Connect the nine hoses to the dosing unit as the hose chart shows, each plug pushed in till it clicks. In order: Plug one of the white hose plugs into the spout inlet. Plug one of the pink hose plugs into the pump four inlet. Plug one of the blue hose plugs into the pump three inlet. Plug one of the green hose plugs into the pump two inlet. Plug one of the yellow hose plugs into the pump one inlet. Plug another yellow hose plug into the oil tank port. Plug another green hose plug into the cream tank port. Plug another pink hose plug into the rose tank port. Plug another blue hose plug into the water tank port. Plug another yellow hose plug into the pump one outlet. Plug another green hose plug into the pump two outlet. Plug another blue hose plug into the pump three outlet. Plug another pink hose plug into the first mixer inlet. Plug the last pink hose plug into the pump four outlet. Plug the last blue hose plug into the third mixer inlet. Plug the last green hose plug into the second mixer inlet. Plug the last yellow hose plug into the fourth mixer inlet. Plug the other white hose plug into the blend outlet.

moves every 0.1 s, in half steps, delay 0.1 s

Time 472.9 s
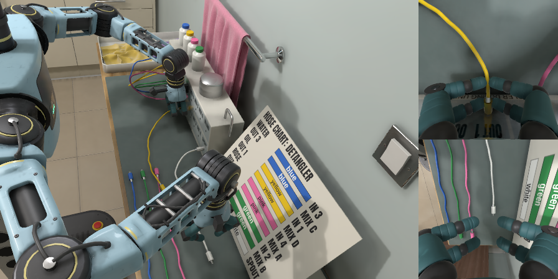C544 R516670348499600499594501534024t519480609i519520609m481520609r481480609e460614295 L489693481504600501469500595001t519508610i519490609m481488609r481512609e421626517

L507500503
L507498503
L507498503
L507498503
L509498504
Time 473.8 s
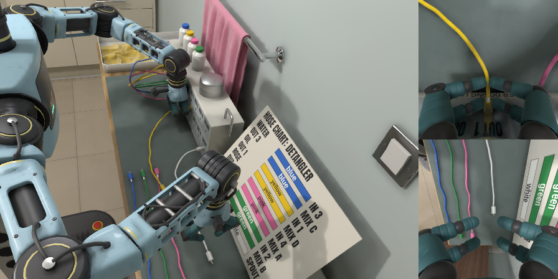C544 R516670348499600499594501534024t519480609i519520609m481520609r481480609e460614295 L490693481505600502469500595001t519508610i519490609m481488609r481512609e422627517

hold
hold
hold
hold
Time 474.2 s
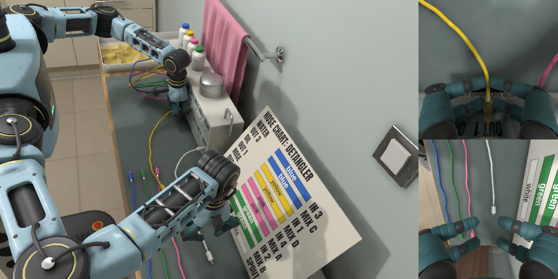C544 R516670348499600499594501534024t519480609i519520609m481520609r481480609e460614295 L490693482505600502469500595001t519508610i519490609m481488609r481512609e422627517

L501498503
L497498501
L494498499
L490496497e498492504
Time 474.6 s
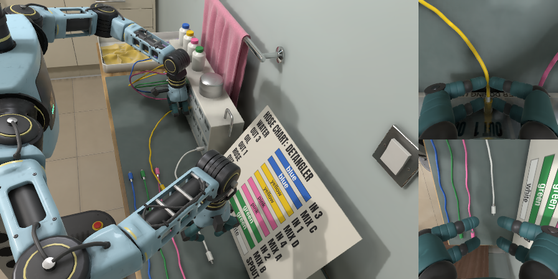C544 R516670348499600499594501534024t519480609i519520609m481520609r481480609e460614295 L490693482505600502469500595001t519508610i519490609m481488609r481512609e422627517

L490496497
hold
hold
hold
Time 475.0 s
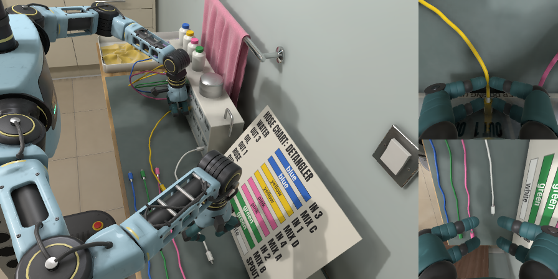C544 R517670348499600499594501534024t519480609i519520609m481520609r481480609e460614294 L490693481505600502469500595001t519508610i519490609m481488609r481512609e421626517

L492498498
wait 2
L494498499t500493494i500510492m500509493r500490492
Lt500501497i500503496m500503496r500497496
Lt500509499i500493499m500495499r500505499
Lt500511500i500490500m500493500r500507500
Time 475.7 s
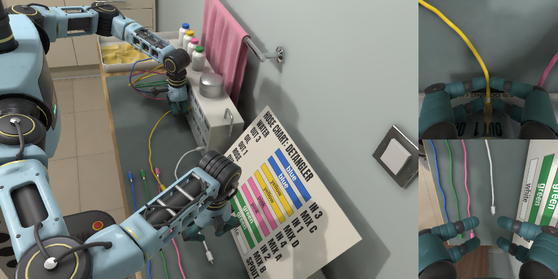C544 R516670348499600499594501534024t519480609i519520609m481520609r481480609e460614294 L490693482504600501469500595002t519508609i519490609m481487609r481512609e421626517

L496500500t500511501i500489501m500493500r500508500
Lt500505501i500494501m500495501r500505501
Lm500498500r500502500
hold
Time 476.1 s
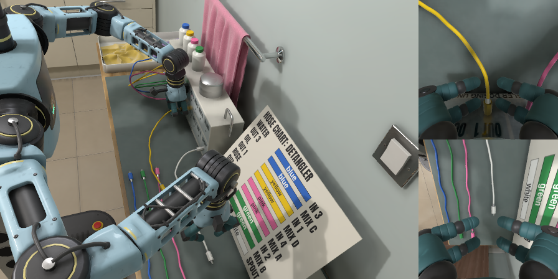C544 R516670348499600499594501534024t519480609i519520609m481520609r481480609e460614295 L489693481505600501469500595023t519520609i519481609m481480609r481520609e421626517

L498498499
hold
hold
L492492498
L487486496499500502500
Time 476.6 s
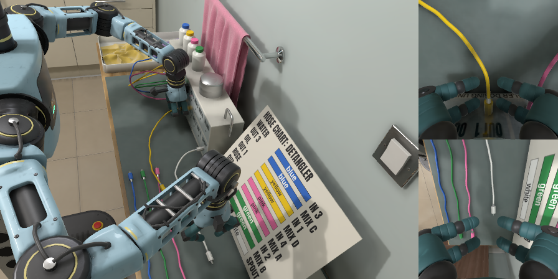C544 R516670348499600499594501534024t519480609i519520609m481520609r481480609e460614295 L489693481505600502469500595023t519520609i519480609m481480609r481520609e421626517

L481480493498500504500
L479478492
L478480490
L477482489499500502500
